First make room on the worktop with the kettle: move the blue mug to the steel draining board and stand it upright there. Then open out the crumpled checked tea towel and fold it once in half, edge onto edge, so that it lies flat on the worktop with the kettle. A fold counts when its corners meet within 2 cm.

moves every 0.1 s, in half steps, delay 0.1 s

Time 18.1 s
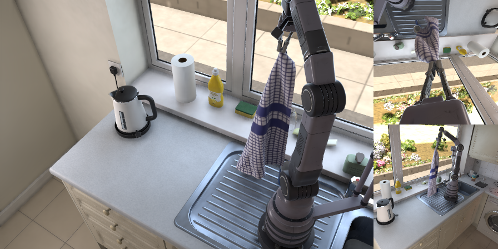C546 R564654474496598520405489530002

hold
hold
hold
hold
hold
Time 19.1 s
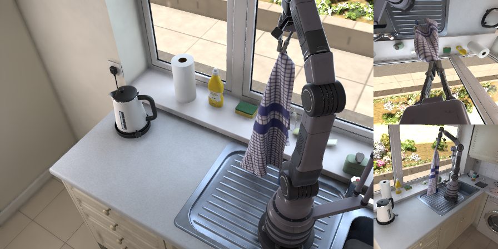C546 R564654474495598520405489530002

hold
hold
hold
hold
hold
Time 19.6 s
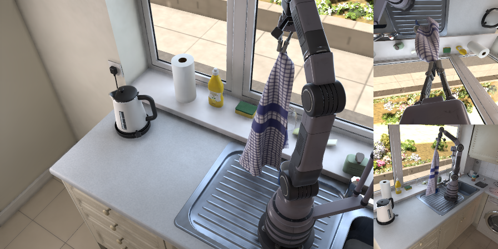C546 R564654474495598520405489530002

hold
hold
hold
hold
hold
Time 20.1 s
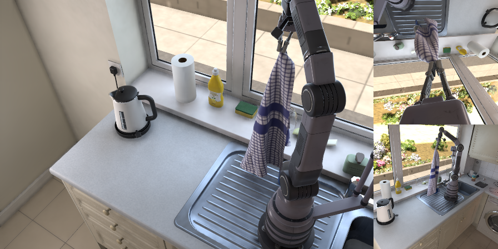C546 R564654474495598520405489530002

hold
hold
hold
hold
hold
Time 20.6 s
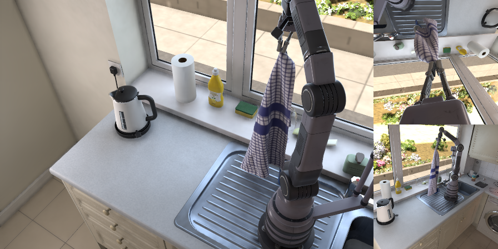C546 R564654474495598520405489530002

hold
hold
hold
hold
hold
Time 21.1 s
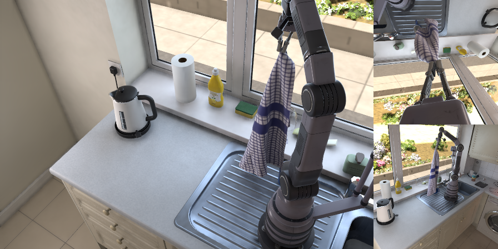C546 R564654474495598520405489530002

hold
hold
hold
hold
hold
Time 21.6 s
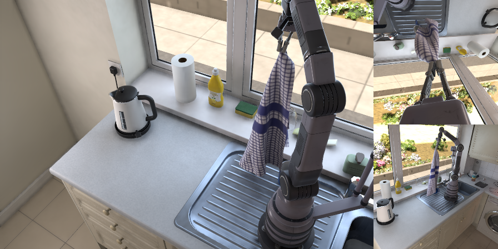C546 R564654474495598520405489530002

hold
hold
hold
hold
hold
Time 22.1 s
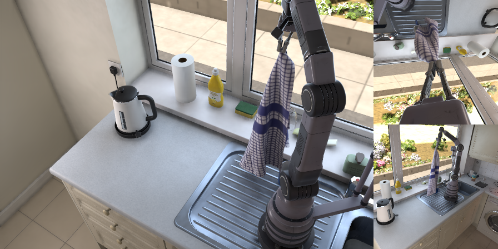C546 R564654474495598520405489530002

hold
hold
hold
hold
hold
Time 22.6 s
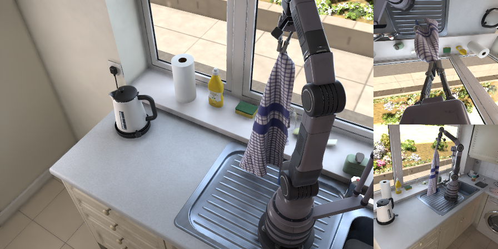C546 R564654474495598520405489530002

hold
hold
hold
hold
R494484498506500502500
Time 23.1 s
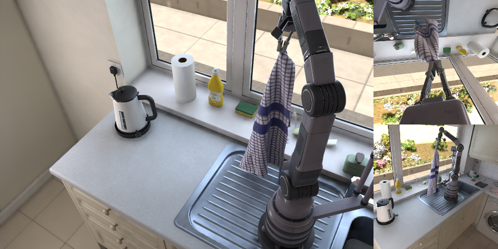C546 R564654474495598520405489530002

R487468498511500505500
R478462499514500508500
R473468500513500506500
R461484499505498506500
R453502501497498508500
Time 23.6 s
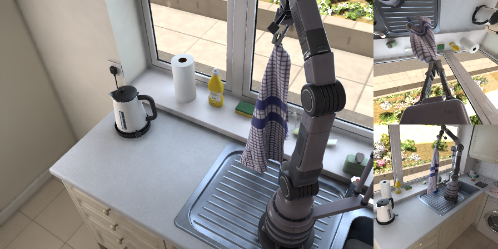C546 R559646474491595529406482529002

R443518504494498508500
R436532504493498507500
R433552501494498505500
R433570501497500505500
R432580503497500505500
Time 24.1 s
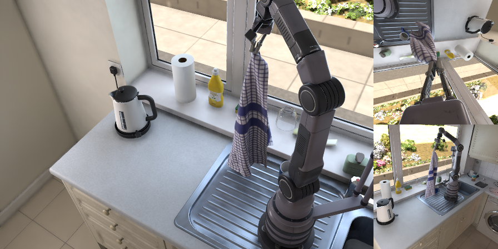C546 R542656475485596524407478528002

R432584503
R433582501498498503500
R433582501498498506500
R432582503498500506500
R430582502498502506500
